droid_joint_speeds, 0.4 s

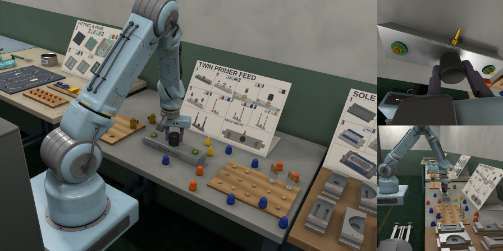R joints 13 35 19 120 -32 32 -12, 492 15 65, 0 0 -100, 48 -88 0, 40. Torso joints 507. Base. Camera -342 -562 662, 76 45 -47, 54 -84 7

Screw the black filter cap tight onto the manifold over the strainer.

[-0.16, -0.01, -0.19, -0.05, 0.23, -0.02, 0.55, 0.56, 0.000, 0.000, 0.000, 0.000]
